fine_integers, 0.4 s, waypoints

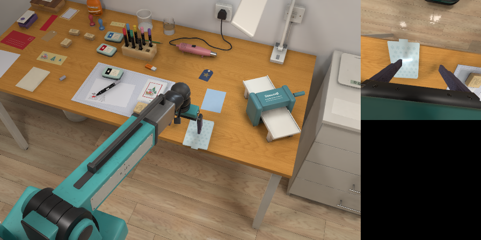R 694 -112 784, 14 0 -99, 0 100 0, 127. Camera -168 -435 2036, 56 22 -80, 35 -94 -2
69374,-11245,78362,-48,29987,15,12697

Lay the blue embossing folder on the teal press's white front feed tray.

64617,-17570,76754,-1279,30133,144,12697
